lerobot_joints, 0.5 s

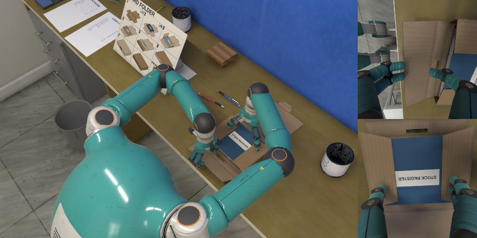R joints 119 35 -80 70 104 -91 -30, 545 -9 42, -20 1 -98, -1 100 1, 126, tips 0 -74 146, 12 74 146, -12 74 147. L joints 107 41 -66 124 -95 98 105, 367 13 42, 3 0 -100, 100 0 3, 44, tips 0 31 129, 12 -30 131, -12 -30 130. Torso joints 332. Base. Camera -125 -554 1302, 34 50 -80, 77 -63 -7
{"right_j1.pos": 119.1, "right_j2.pos": 35.2, "right_j3.pos": -80.2, "right_j4.pos": 69.9, "right_j5.pos": 104.1, "right_j6.pos": -91.1, "right_j7.pos": -30.3, "right_grip.pos": 100, "right_thumb_x.pos": 0.0, "right_thumb_y.pos": -74.0, "right_thumb_z.pos": 146.1, "right_index_x.pos": 11.5, "right_index_y.pos": 74.1, "right_index_z.pos": 146.3, "right_middle_x.pos": -11.5, "right_middle_y.pos": 74.1, "right_middle_z.pos": 146.7, "left_j1.pos": 106.9, "left_j2.pos": 40.6, "left_j3.pos": -66.1, "left_j4.pos": 123.6, "left_j5.pos": -95.3, "left_j6.pos": 98.3, "left_j7.pos": 105.4, "left_grip.pos": 35, "left_thumb_x.pos": 0.0, "left_thumb_y.pos": 30.9, "left_thumb_z.pos": 129.4, "left_index_x.pos": 11.5, "left_index_y.pos": -29.8, "left_index_z.pos": 130.5, "left_middle_x.pos": -11.5, "left_middle_y.pos": -29.8, "left_middle_z.pos": 130.4, "t1.pos": 331.7, "forward.pos": 0.0, "left.pos": 0.0, "turn_left.pos": 0.0}

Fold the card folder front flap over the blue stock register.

{"right_j1.pos": 118.7, "right_j2.pos": 35.4, "right_j3.pos": -80.1, "right_j4.pos": 69.9, "right_j5.pos": 104.3, "right_j6.pos": -90.8, "right_j7.pos": -30.4, "right_grip.pos": 100, "right_thumb_x.pos": 0.0, "right_thumb_y.pos": -70.3, "right_thumb_z.pos": 147.6, "right_index_x.pos": 11.5, "right_index_y.pos": 74.0, "right_index_z.pos": 146.3, "right_middle_x.pos": -11.5, "right_middle_y.pos": 73.5, "right_middle_z.pos": 146.4, "left_j1.pos": 108.5, "left_j2.pos": 41.3, "left_j3.pos": -64.6, "left_j4.pos": 120.5, "left_j5.pos": -93.5, "left_j6.pos": 99.1, "left_j7.pos": 102.3, "left_grip.pos": 23, "left_thumb_x.pos": 0.0, "left_thumb_y.pos": 31.1, "left_thumb_z.pos": 129.4, "left_index_x.pos": 11.5, "left_index_y.pos": -26.1, "left_index_z.pos": 129.6, "left_middle_x.pos": -11.5, "left_middle_y.pos": -25.1, "left_middle_z.pos": 129.3, "t1.pos": 331.6, "forward.pos": 0.0, "left.pos": 0.0, "turn_left.pos": 0.0}
